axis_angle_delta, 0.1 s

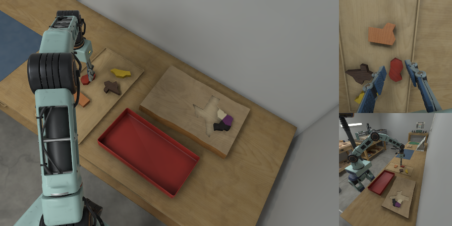R 498 400 69, 0 0 -100, -31 95 0, 53. Base. Camera 54 -160 1015, 46 16 -87, 53 -84 12

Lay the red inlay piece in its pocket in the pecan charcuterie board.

position: -0.1 0.0 -1.9; rotation: 0.62 0.53 -0.58 0.9
base: 0.0 0.0 0.0
